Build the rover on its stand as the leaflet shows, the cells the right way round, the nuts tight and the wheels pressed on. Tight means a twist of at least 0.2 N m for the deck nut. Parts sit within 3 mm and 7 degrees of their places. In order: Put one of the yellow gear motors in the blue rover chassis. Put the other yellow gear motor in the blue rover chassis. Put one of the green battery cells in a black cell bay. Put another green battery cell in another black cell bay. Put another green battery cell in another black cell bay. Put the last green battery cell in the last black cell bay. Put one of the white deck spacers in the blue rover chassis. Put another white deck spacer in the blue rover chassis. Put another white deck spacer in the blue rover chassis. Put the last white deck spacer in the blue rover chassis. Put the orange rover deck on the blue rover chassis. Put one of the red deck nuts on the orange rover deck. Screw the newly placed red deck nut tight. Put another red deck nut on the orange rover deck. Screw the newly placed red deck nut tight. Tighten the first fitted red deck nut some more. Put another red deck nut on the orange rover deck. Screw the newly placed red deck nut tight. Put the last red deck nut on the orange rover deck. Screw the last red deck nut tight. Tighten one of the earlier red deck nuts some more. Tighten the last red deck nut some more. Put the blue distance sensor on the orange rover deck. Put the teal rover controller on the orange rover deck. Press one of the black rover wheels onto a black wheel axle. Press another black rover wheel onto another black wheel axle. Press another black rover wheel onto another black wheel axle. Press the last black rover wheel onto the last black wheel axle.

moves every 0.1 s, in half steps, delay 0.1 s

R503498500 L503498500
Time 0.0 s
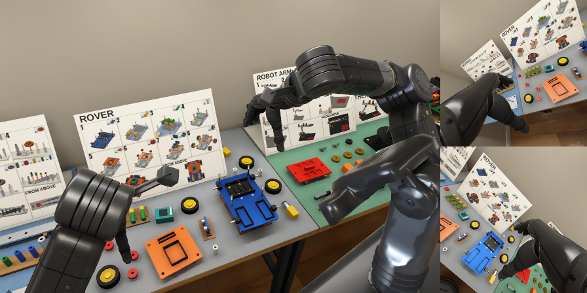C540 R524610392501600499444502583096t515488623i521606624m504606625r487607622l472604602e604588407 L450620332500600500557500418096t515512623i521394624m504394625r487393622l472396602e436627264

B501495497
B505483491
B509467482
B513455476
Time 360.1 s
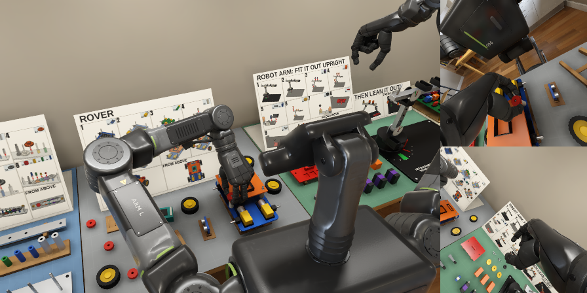C540 R595588441501600499433501574017t515524624i515569626m507544574r490540566l479540559e646599391 L508665392500600500446501584022t520473624i525435625m506437625r490457556l478458551e440611365

Lt496505500i499496500
Lt497502500r500502507l501502506
Lt498500500l500501504
Li500499500r500500504l500500503
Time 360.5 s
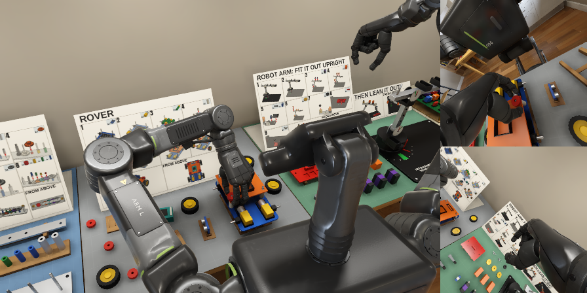C540 R595588441501600499433501574017t515524624i515569626m507544574r490540566l479540559e646599391 L508665392500600500446501584031t516477624i524431625m506430625r490459561l478460555e440611365

Lr500500502l500500502
Lt499500500r500500502
Lr500501502l501501502
Lt499500500
Lt499503500i500497500m500497500
L499496497t499505500i500496500m500496500
L499492497t499505500
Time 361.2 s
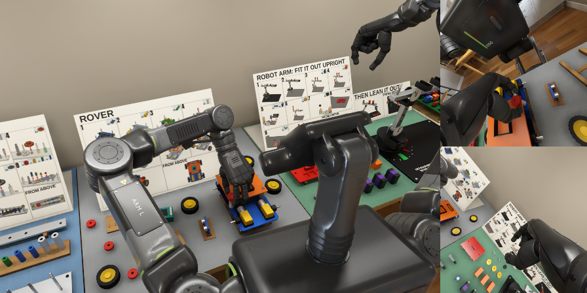C540 R595588441501600499433501574017t515524624i515569626m507544574r490540566l479540559e646599391 L508665392500600500446501584031t515476624i524430625m506430625r490460566l479461559e440611365

L501486498t500502500
L501482498
L499480497
L497480497
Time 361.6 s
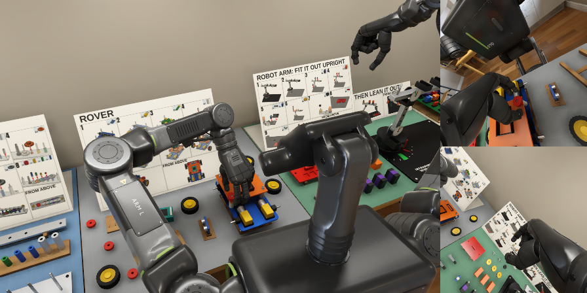C540 R595588441501600499433501574017t515524624i515569626m507544574r490540566l479540559e646599391 L508663392500600500446501584040t515481624i524426625m506426625r490460566l479461559e440611365

L497484497e503486497
L499488497
hold
hold
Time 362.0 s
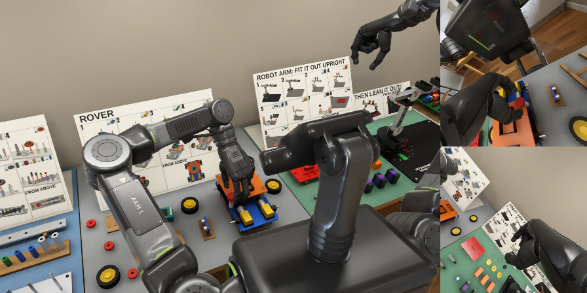C540 R595587441501600499433501574017t515524624i515569626m507544574r490540566l479540559e647598390 L508660392500600500446500584039t515481624i524426625m506426625r490460566l479461559e441608364

hold
hold
hold
L488494491
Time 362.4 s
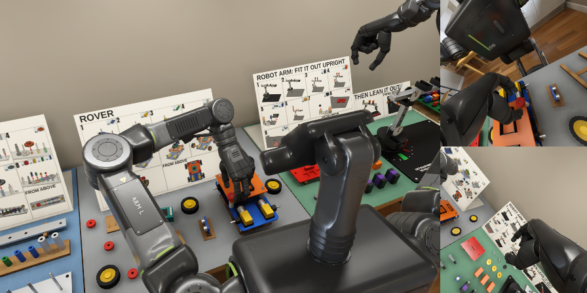C540 R595588441501600499433501574017t515524624i515569626m507544574r490540566l479540559e647599390 L508660392500600499446501584039t515481624i524426625m506426625r490460566l479461559e441608365

L474488484502496501500
L449482470502492501500
L431480456500490500500e441494443
L415482448498490499500
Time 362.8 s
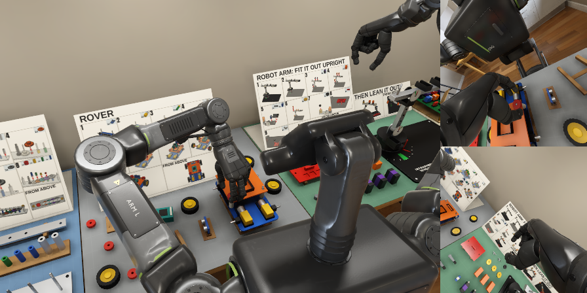C540 R595588441501600499433501574017t515524624i515569626m507544574r490540566l479540559e647598390 L503658390500600500444500583039t515481624i524426625m506426625r490460566l479461559e436608361

L413488443500488500500
L412498438500488500500e433510412
L414508433500490500500
L416518433500490500500
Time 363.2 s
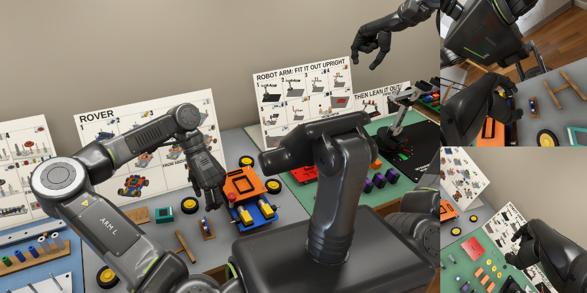C540 R595588441501600499433501574017t515524624i515569626m507544574r490540566l479540559e646599391 L487656379500600500438500578039t515481624i524426625m506426625r490460566l479461559e422609345

Re497500501 L419524432497490501500e451530406
L416528433497490501500
L415528431499490502500
L417526432500490500500
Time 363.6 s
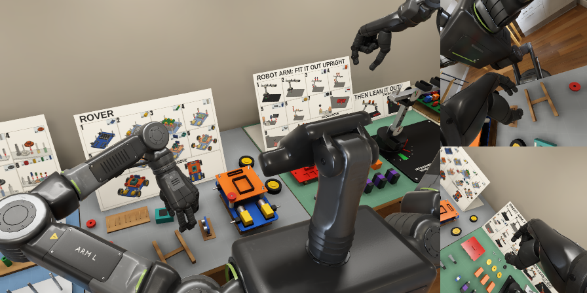C540 R595588441501600499433501574017t515524624i515569626m507544574r490540566l479540559e647599390 L471661366500600500432500574039t515481624i524426625m506426625r490460566l479461559e412614326

L421524433500490500500
L427524440500492500500
L436526450499492502500
L451530462
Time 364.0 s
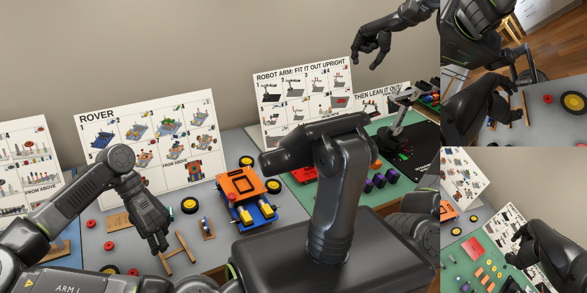C540 R595587441501600499433501574017t515524624i515569626m507544574r490540566l479540559e647599390 L455666354501600501428500569039t515481624i524426625m506426625r490460566l479461559e407623305

L465534474
L477538482
L482538486
L484536487
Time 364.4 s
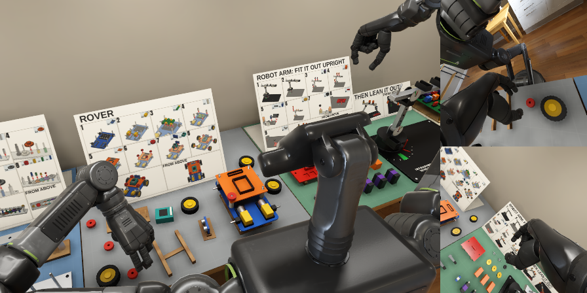C540 R595588441501600499433501574017t515524624i515569626m507544574r490540566l479540559e646599390 L447673348500600500426500567039t515481624i524426625m506426625r490460566l479461559e407627296

L486534486
L489526489
L496518494
L499508497
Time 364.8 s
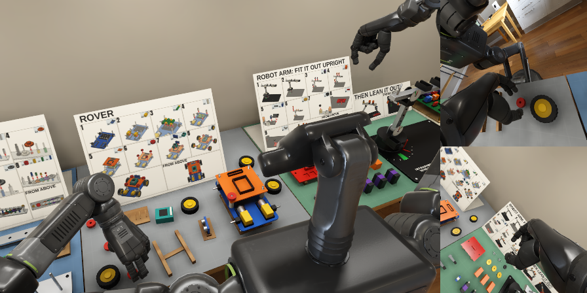C540 R595588441501600499433501574017t515524624i515569626m507544574r490540566l479540559e646599390 L444680346500600500426500568039t515481624i524426625m506426625r490460566l479461559e407629293

hold
hold
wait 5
L502498501
hold
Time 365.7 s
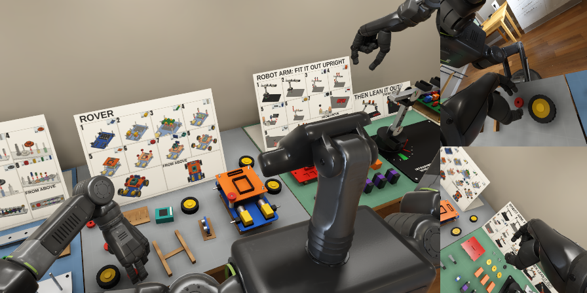C540 R595588441501600499433501574017t515524624i515569626m507544574r490540566l479540559e646599390 L444681346500600500426500567039t515481624i524426625m506426625r490460566l479461559e407630293

hold
L501498498
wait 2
L501502498
L503506499
L503512499498500499500
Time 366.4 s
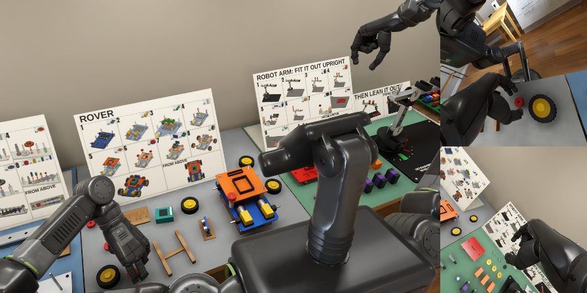C540 R595588441501600499433501574017t515524624i515569626m507544574r490540566l479540559e646599390 L444681346500600500426500567039t515481624i524426625m506426625r490460566l479461559e407630293

L502514501
L500512500
L500508500
L503504499
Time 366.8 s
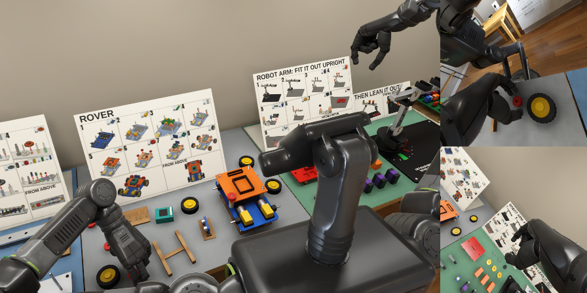C540 R595588441501600499433501574017t515524624i515569626m507544574r490540566l479540559e646599390 L444684346500600499426501568039t515481624i524426625m506426625r490460566l479461559e407630294

L503502499
hold
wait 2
Lt500495500i500505500m500504500
hold
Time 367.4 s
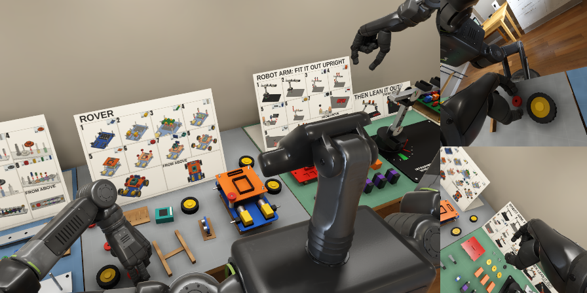C540 R595588441501600499433501574017t515524624i515569626m507544574r490540566l479540559e646599390 L444685346500600499426501567039t515481624i524426625m506426625r490460566l479461559e407630294

Lt500495500i500505500m500504500
Lt500496500i500505500m500504500
Lt500496500i500505500m500504500
Lt500496500i500505500m500504500
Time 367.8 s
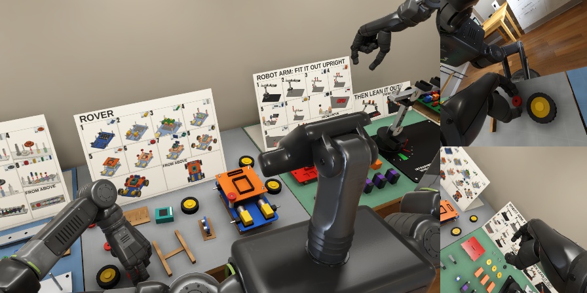C540 R595588441501600499433501574017t515524624i515569626m507544574r490540566l479540559e646599390 L444685346500600499426501568029t515475624i524432625m506431625r490460566l479461559e407630294

Lt500496500i500505500m500504500
Lt500496500i500505500m500504500
Lt500501500i499500500m500504500
Lm500504501
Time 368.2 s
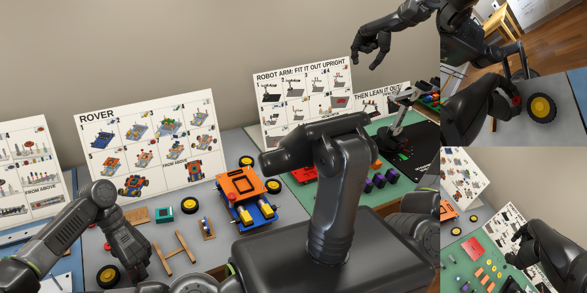C540 R595588441501600499433501574017t515524624i515569626m507544574r490540566l479540559e646599390 L444685346500600499426501567021t515472625i524436626m506435625r490460566l479461559e407630294

Lt501495499i499503499m500501500
Lt501489498i500506499m500501499r500500498l500499499
Lr500500497l501500497
Lm500502498
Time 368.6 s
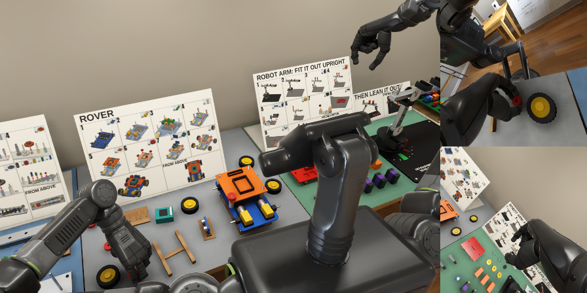C540 R595588441501600499433501574017t515524624i515569626m507544574r490540566l479540559e646599390 L444685346500600499426501567020t515472625i524437626m506437626r490460565l479461559e407630294

Lt501491498i499507498m500504498r500500497l501500497
Li498507498r500500497
Lt502490498l500500498
Lt502490497i498507498r500500497l500500498
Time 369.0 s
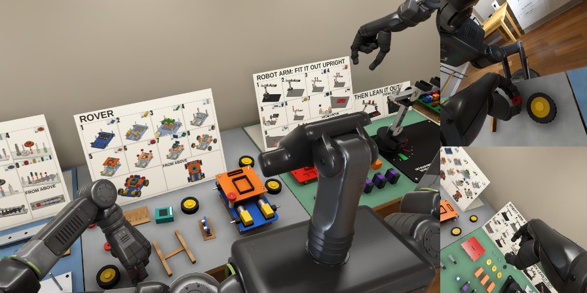C540 R595588441501600499433501574017t515524624i515569626m507544574r490540566l479540559e646599390 L444685346500600499426501567018t514470624i524438626m506438625r490460562l479461555e407630294

Ll500500498
Lr500499497l500499498
Lt502489497i499508498l500499498
L500500500
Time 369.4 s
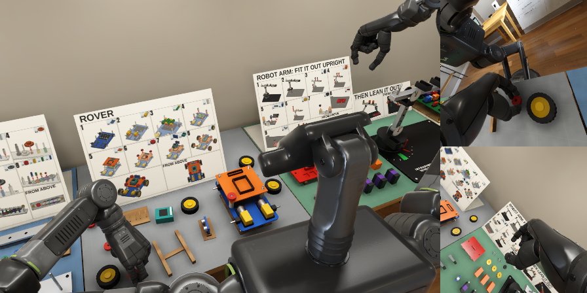C540 R595588441501600499433501574017t515524624i515569626m507544574r490540566l479540559e646599390 L444685346500600499426501567018t514470624i524437626m506438625r490460559l479460553e407630294

Lr499499499l500499499
L500502500t503489497i498508497
Lr500499499l500499499
L499504497t503488497i498509497m500504499r500499499
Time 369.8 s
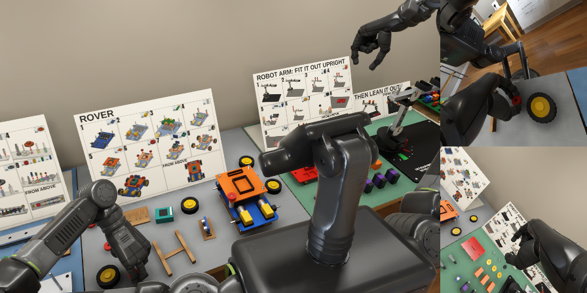C540 R595588441501600499433501574017t515524624i515569626m507544574r490540566l479540559e646599390 L444685346500600499426501567018t514470624i524438626m506438625r490459557l479459552e407630294

hold
L499504497r500498499
L500504500e498494499
hold
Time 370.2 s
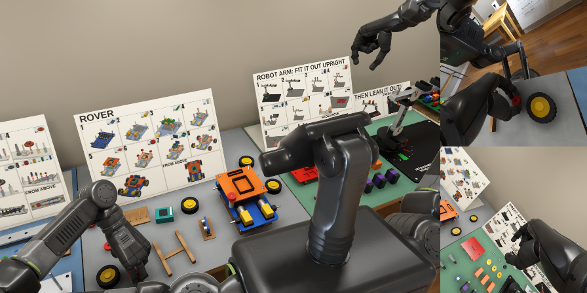C540 R595588441501600499433501574017t515524624i515569626m507544574r490540566l479540559e646599390 L444685346500600499426501568017t515470624i524438625m506438625r490457556l478459551e407630294

hold
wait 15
L500506500
L500508500
hold
